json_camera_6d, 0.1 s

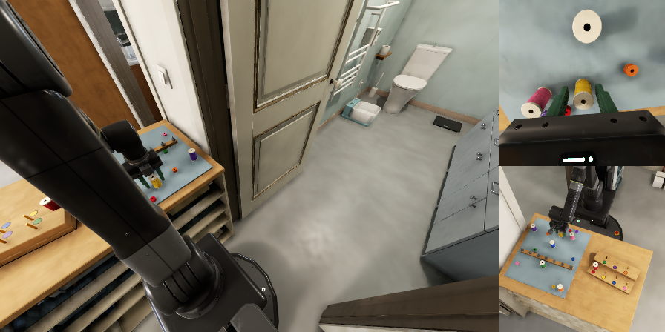R -370 59 667, 0 67 75, 74 -50 45, 47. Base. Head -45 48. Camera 576, 0 -67 -74
{"arm": {"position": [-0.370, 0.059, 0.667], "rotation": [-0.677, -0.549, 0.491, 0.736, -0.504, 0.451], "gripper": 0.047}, "base": [0.000, 0.000, 0.000], "head": [-0.787, 0.839]}

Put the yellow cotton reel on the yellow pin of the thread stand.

{"arm": {"position": [-0.371, 0.058, 0.667], "rotation": [-0.670, -0.557, 0.491, 0.742, -0.495, 0.452], "gripper": 0.007}, "base": [0.000, 0.000, 0.000], "head": [-0.787, 0.839]}
